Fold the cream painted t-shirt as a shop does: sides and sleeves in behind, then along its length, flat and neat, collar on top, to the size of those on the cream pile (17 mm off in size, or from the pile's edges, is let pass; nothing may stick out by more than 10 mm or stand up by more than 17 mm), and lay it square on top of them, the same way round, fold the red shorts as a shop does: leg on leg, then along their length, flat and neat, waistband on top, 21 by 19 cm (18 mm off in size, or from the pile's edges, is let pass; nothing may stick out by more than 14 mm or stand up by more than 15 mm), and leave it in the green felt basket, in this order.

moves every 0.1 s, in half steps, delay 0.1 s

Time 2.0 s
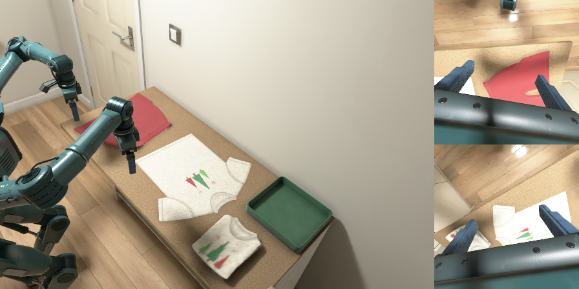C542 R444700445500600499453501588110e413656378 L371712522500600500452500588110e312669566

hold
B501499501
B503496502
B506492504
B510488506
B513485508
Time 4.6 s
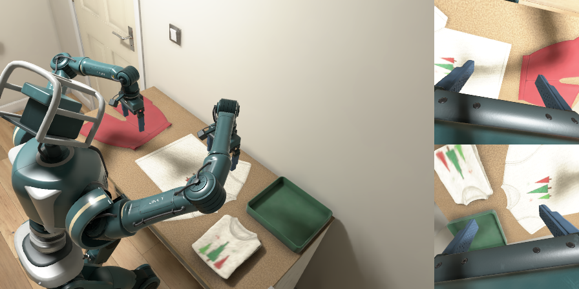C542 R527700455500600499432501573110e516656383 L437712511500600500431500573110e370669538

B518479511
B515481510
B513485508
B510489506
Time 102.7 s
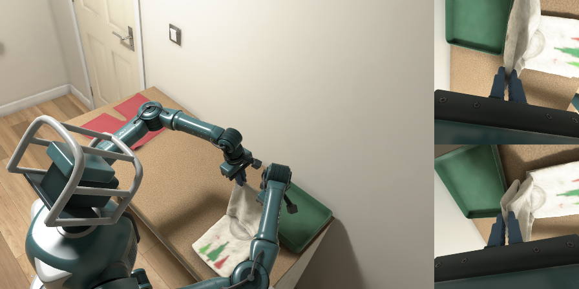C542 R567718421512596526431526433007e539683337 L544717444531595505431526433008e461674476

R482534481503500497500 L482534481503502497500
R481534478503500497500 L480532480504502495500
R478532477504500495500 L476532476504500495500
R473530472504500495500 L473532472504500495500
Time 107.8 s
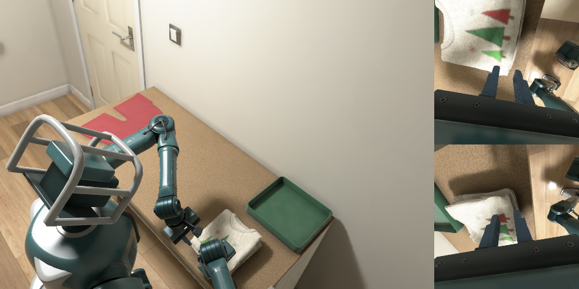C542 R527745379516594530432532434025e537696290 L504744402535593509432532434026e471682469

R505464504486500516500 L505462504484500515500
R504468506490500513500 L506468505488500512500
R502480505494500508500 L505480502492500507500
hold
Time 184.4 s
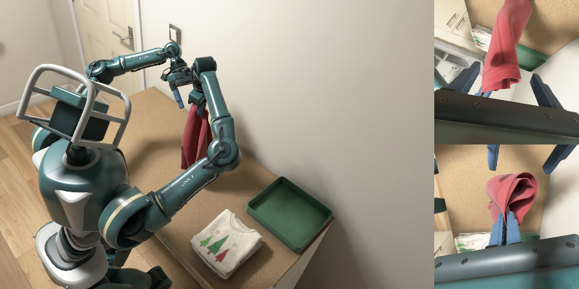C542 R503681494499598519550484585004e522656417 L493686513540572444569517570090e401670533

hold
hold
hold
hold
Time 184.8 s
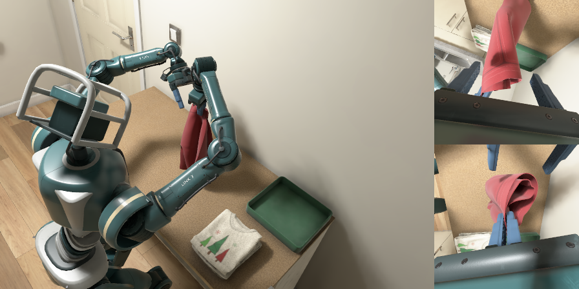C542 R503681494499598519550484585004e522656417 L493686513540572444569517570090e401670533

hold
hold
hold
hold
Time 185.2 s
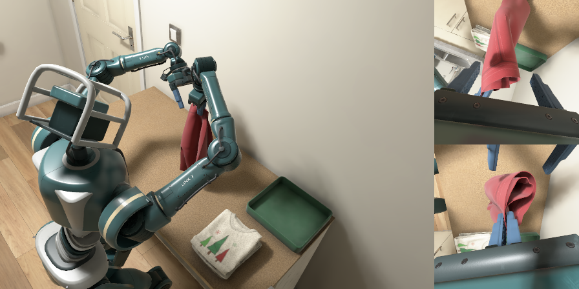C542 R503681494499598519550484585004e522656417 L493686513540572444569517570090e401670533

hold
hold
hold
hold
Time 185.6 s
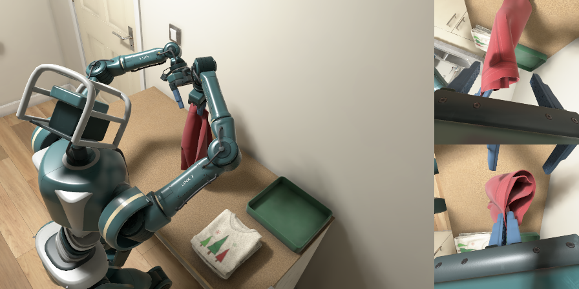C542 R503681494499598519550484585004e522656417 L493686513540572444569517570090e401670533

hold
hold
hold
hold
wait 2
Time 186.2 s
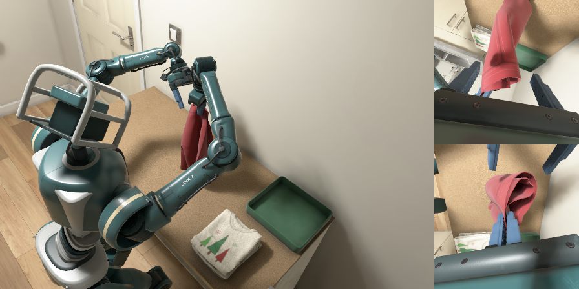C542 R503681494499598519550484585004e522656417 L493686513540572444569517570090e401670533

hold
hold
hold
hold
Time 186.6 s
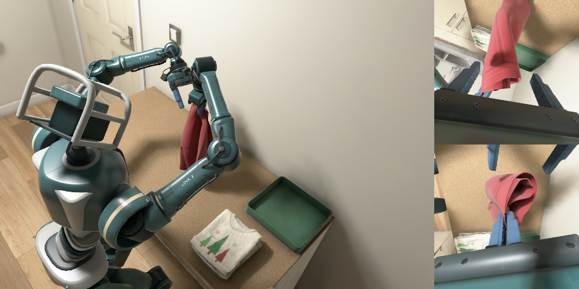C542 R503681494499598519550484585004e522656417 L493686513540572444569517570090e401670533

hold
hold
hold
L505506494
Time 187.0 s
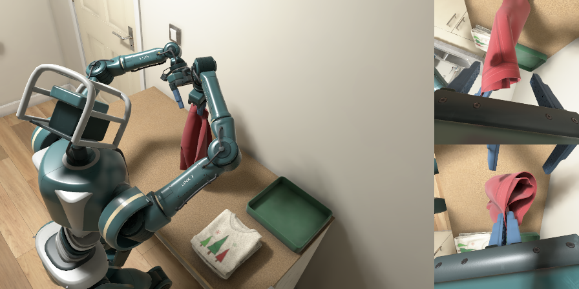C542 R503681494499598519550484585004e522656417 L493686513540572444569517570090e401670533

L511510490
L516514485
L516516483
L514516484
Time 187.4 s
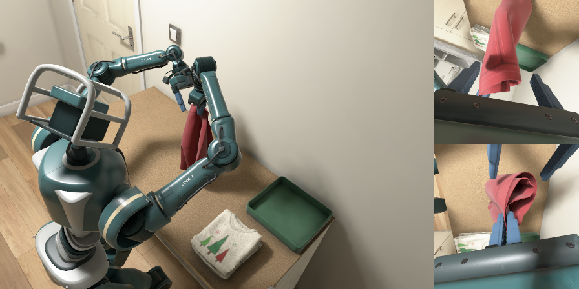C542 R503681494499598519550484585004e522656417 L495688511540572443569517570090e403671532

L512512488
hold
L502502496
L500500500
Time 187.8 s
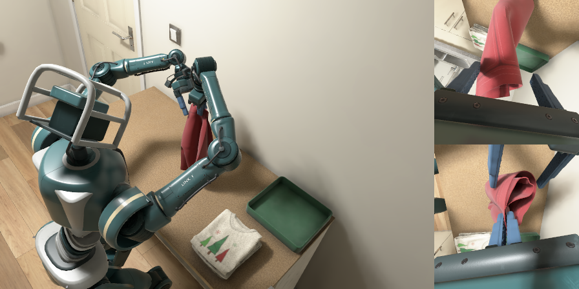C542 R503681494499598519550484585004e522656417 L498690508540572444569517570090e405672532

hold
hold
hold
hold
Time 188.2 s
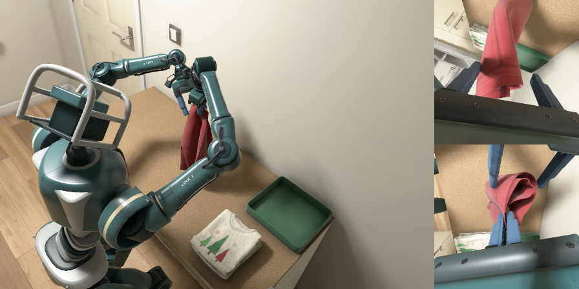C542 R503681494499598519550484585004e522656417 L498690509540572444569517570090e405672532

hold
L500500500498500499460
L500500500498500499460
L500500500500500500460
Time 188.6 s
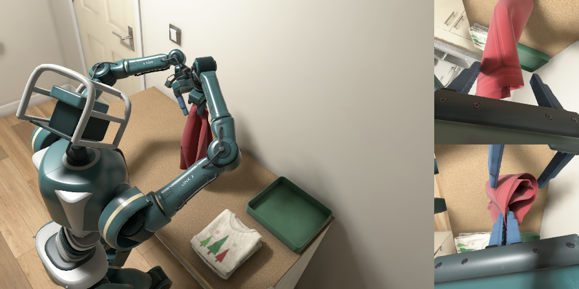C542 R503681494499598519550484585004e522656417 L498690509540572443569518570085e404672532

L500500500500500500460
L501500498500500500490
L500500500500500500490
L500500500500500500490
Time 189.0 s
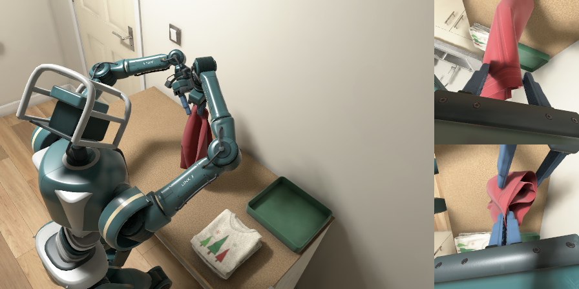C542 R503681494499598519550484585004e522656417 L498690508540572443569518570061e404672532

L500500500500500500490
L500500500500500500490
L500500500500500500490
L500500500500500500490
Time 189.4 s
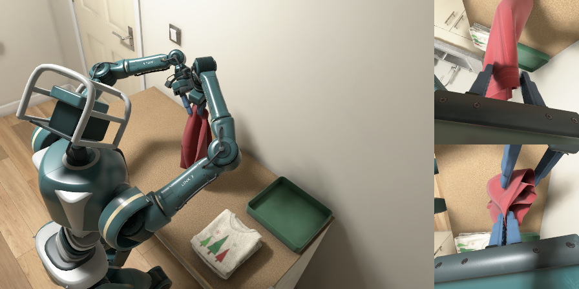C542 R503681494499598519550484585004e522656417 L498690508540572443569518570044e404672532

L500500500500500500490
L500500500500500500490
L500500500500500500490
L500500500500500500490
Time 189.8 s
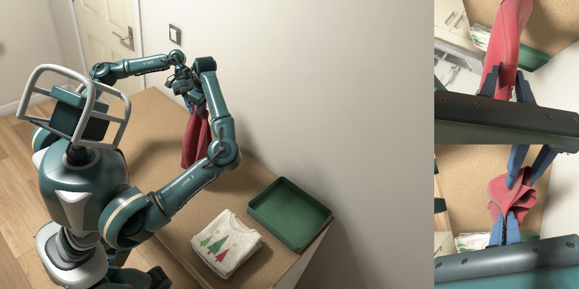C542 R503681494499598519550484585004e522656417 L498690509540572443569518570025e405672532

L500500500500500500490
L500500500500500500490
L500500500500500500494
L500500500500500500495
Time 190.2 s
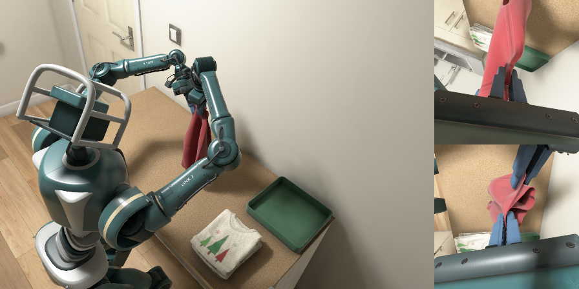C542 R503681494499598519550484585004e522656417 L498690509540572443569518570007e405672532

hold
hold
hold
hold
L500500500500500500540
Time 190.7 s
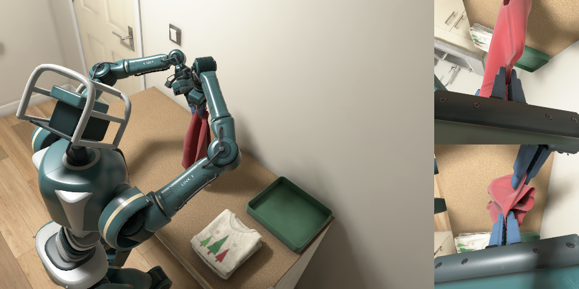C542 R503681494499598519550484585004e522656417 L498690508540572443569518570006e405672532

L500500500500500500540
L500500500500500500540
L500500500500500500540
L498500499500500500540
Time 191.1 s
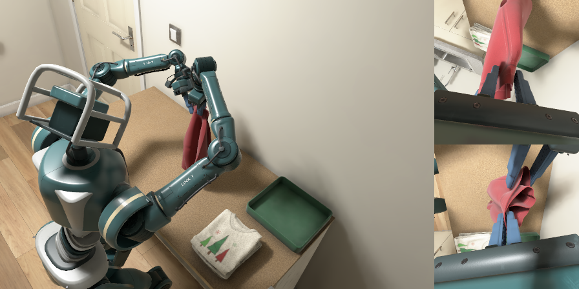C542 R503681494499598519550484585004e522656417 L498690509540572443569518570033e405672532

L498500499500500500540
L500498500500500500539
hold
hold
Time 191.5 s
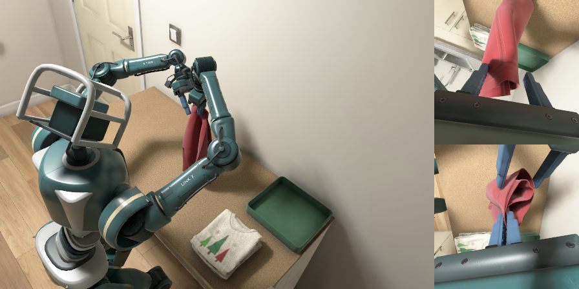C542 R503681494499598519550484585004e522656417 L498690509540572443569518570069e404672532

hold
hold
hold
hold
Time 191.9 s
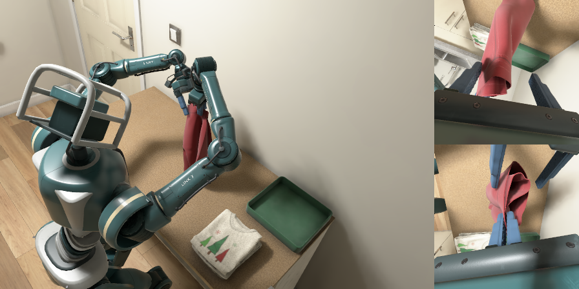C542 R503681494499598519550484585004e522656417 L498690508540572443569518570085e405672532

hold
hold
hold
hold
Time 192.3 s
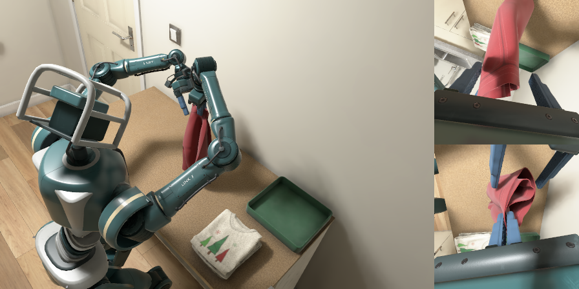C542 R503681494499598519550484585004e522656417 L498690508540572443569518570085e405672532

hold
hold
hold
hold
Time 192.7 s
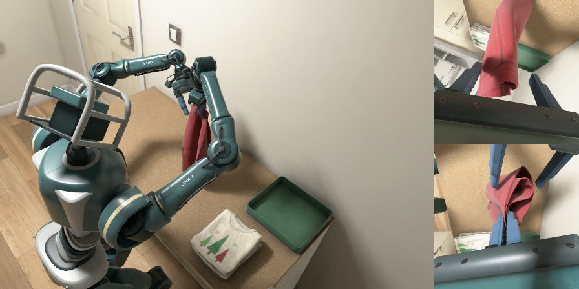C542 R503681494499598519550484585004e522656417 L498690508540572443569518570085e405672532

hold
hold
hold
hold
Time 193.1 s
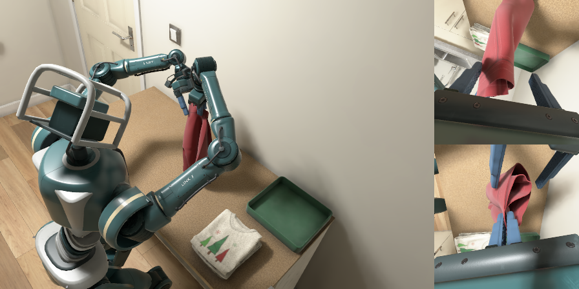C542 R503681494499598519550484585004e522656417 L498690508540572443569518570085e405672532

hold
hold
hold
hold
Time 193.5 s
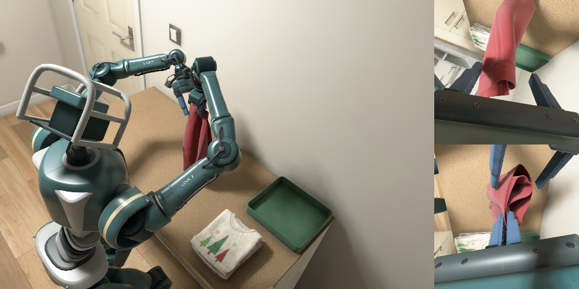C542 R503681494499598519550484585004e522656417 L498690508540572443569518570085e405672532

hold
hold
hold
hold
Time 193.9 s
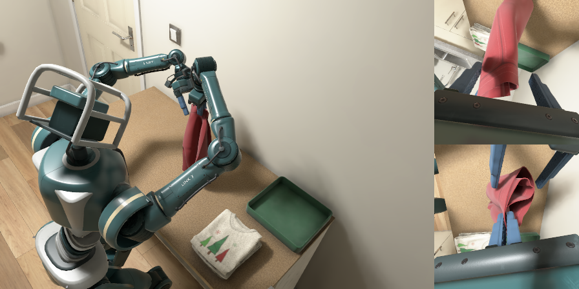C542 R503681494499598519550484585004e522656417 L498690508540572443569518570085e405672532

hold
hold
hold
hold
hold
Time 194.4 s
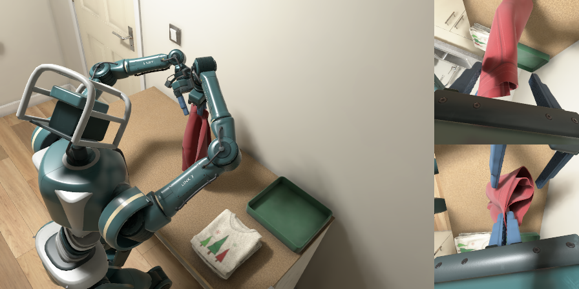C542 R503681494499598519550484585004e522656417 L498690508540572443569518570085e405672532

hold
hold
hold
hold
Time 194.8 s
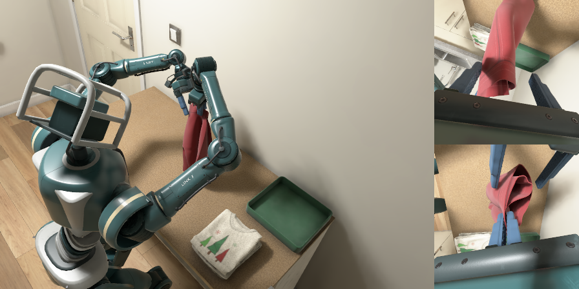C542 R503681494499598519550484585004e522656417 L498690508540572443569518570085e405672532

hold
hold
L504498495500500500510
L509496489
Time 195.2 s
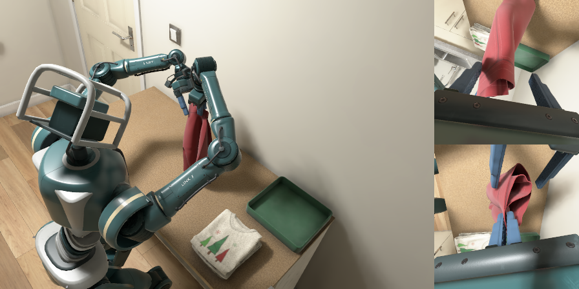C542 R503681494499598519550484585004e522656417 L498690508540572443569518570085e405672532

L514494484
L514492484
L511492485
L510494487
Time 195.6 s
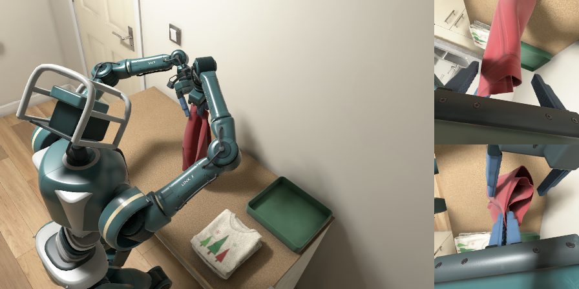C542 R503681494499598519550484585004e522656417 L500689505540572443569518570095e407671531

L506498492
hold
hold
hold
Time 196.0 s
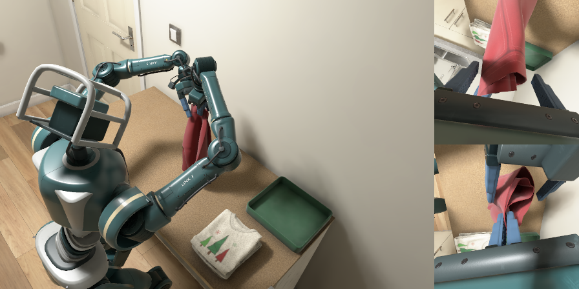C542 R503681494499598519550484585004e522656417 L502688504540572443569518570095e408670530

hold
hold
hold
hold
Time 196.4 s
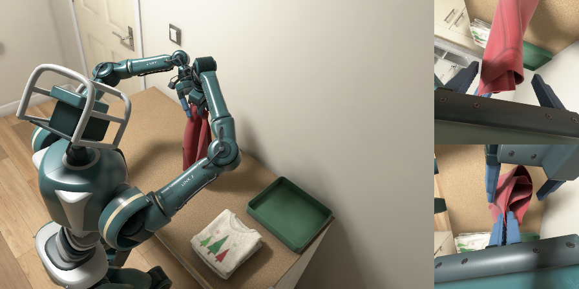C542 R503681494499598519550484585004e522656417 L501688504540572443569518570095e408671530

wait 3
L500500500500500500460
L500500500500500500460
L500500500500500500460
L500500500500500500460
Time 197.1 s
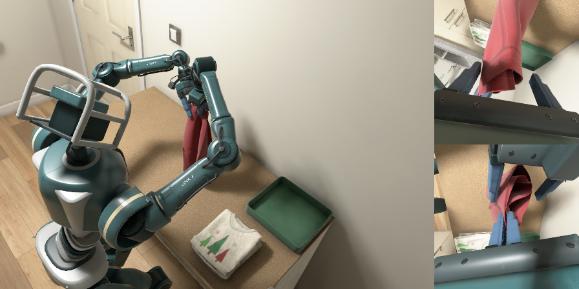C542 R503681494499598519550484585004e522656417 L501688504540572443569518570083e408671530

L500500500500500500460
L500500500500500500490
L500500500500500500490
L500500500500500500490
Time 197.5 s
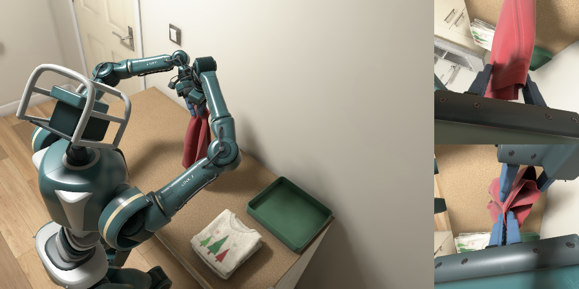C542 R503681494499598519550484585004e522656417 L501688504540572443569518570052e408671530

L500500500500500500490
L500500500500500500490
L500500500500500500490
L500500500500500500490
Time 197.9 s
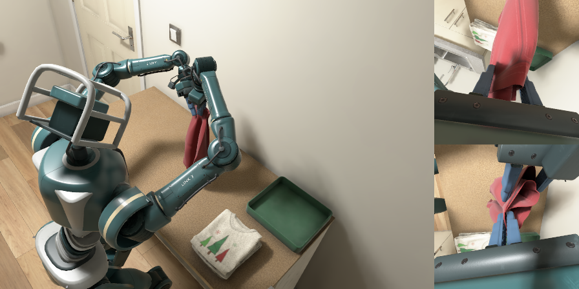C542 R503681494499598519550484585004e522656417 L501688504540572443569518570040e408671530

L500500500502498501490
L502500501502498501490
L500500500501500498490
L500500500500500500490
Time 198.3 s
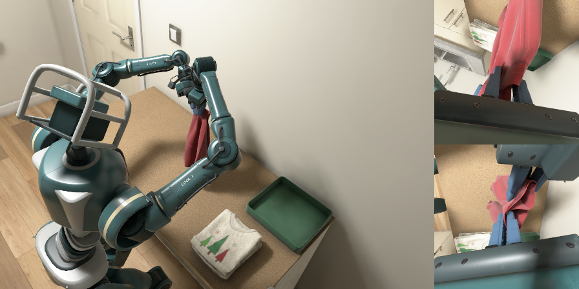C542 R503681494499598519550484585004e522656417 L502688504540572444568518571021e408670530

L499500502500500500493
L502500501500500500494
L501500503
hold
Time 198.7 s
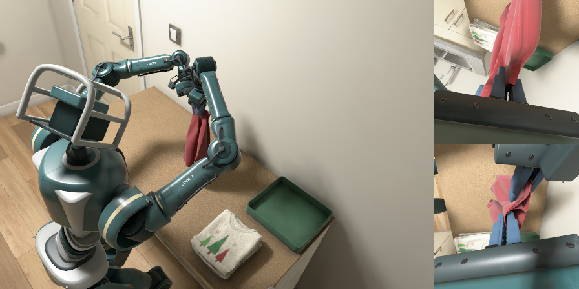C542 R503681494500598519550484585004e522656417 L501688504540572443569517570008e408670530

hold
hold
hold
hold
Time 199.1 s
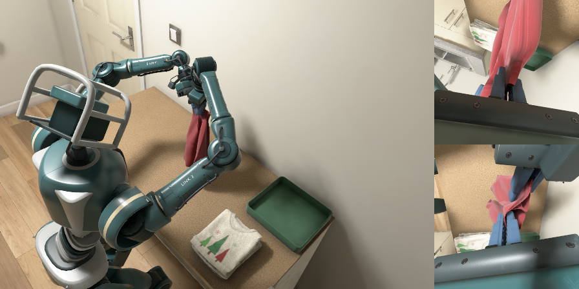C542 R503681494500598519550484585004e522656417 L501688504540572443569517570008e408670530

hold
hold
hold
hold
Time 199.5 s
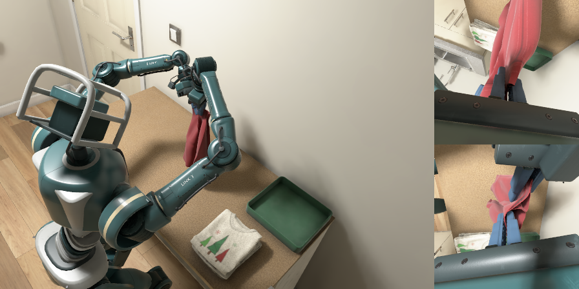C542 R503681494500598519550484585004e522656417 L501688504540572443569517570008e408670530

hold
hold
hold
hold
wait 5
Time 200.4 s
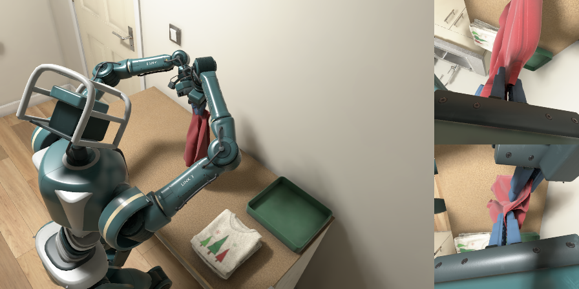C542 R503681494500598519550484585004e522656417 L501688504540572443569517570008e408670530

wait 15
R502498501497504503500 L498500504503498497500
R505498504493510506500 L496500505505498494500
R506500507492516507500 L493498506508500493500
R507500508490518507500 L491498505509500491500
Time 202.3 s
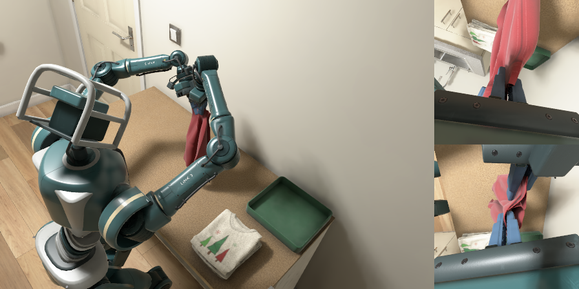C542 R504681495498599516555488583004e521656418 L501688504542573445569513571007e407670531

R509500509490518508500 L492498503509500489500
R509500509490518508500 L492498503509500491500
R509500509492518507500 L493498501508500493500
R506500505493514506500 L495498502508500493500
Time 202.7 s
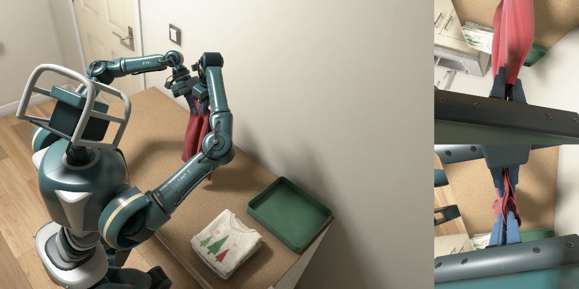C542 R506681497494599509566497575004e518656423 L499688505547573451570504572007e402670532

R503500503497508503500
hold
hold
hold
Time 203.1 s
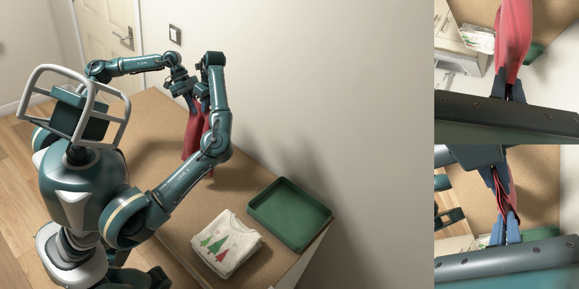C542 R506681497492599508570500572004e517656425 L499688505549573452570500572007e400670533

hold
hold
hold
hold
